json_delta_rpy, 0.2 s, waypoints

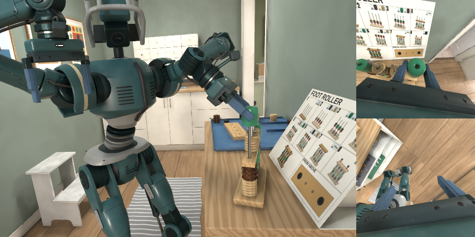R 259 -326 345, 0 0 -100, 0 -100 0, 110. L 567 11 254, 68 26 -68, 35 -94 0, 41. Base. Camera 841 -560 408, -66 71 -25, 74 67 -7

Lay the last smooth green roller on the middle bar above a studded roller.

{"left": {"position": {"x": 0.2, "y": 0.1, "z": -22.4}, "grip": 0.28}}
